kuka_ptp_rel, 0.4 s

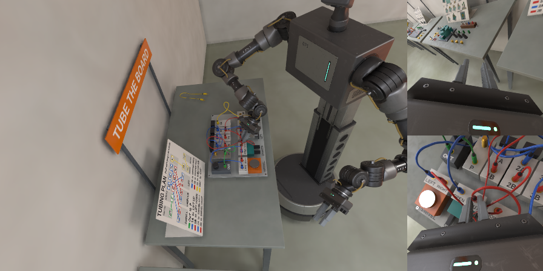R joints 61 25 -113 115 -39 -75 143, 440 -117 946, 62 11 -78, 18 -98 0, 11. L joints -25 33 10 129 -1 -49 -1, 449 467 1086, 86 24 -45, -8 -81 -59, 28. Torso joints 945. Base. Camera 838 644 2083, -15 -62 -77, -88 43 -18

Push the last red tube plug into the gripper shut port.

R: PTP_REL {A1 -1.02, A2 0.36, A3 2.35, A4 -0.36, A5 -2.39, A6 0.61, A7 0.12}
R: GRIP(0.5)
L: PTP_REL {A1 0.02, A2 -0.04, A3 -0.02, A4 0.04, A5 0.03, A6 -0.05, A7 -0.07}
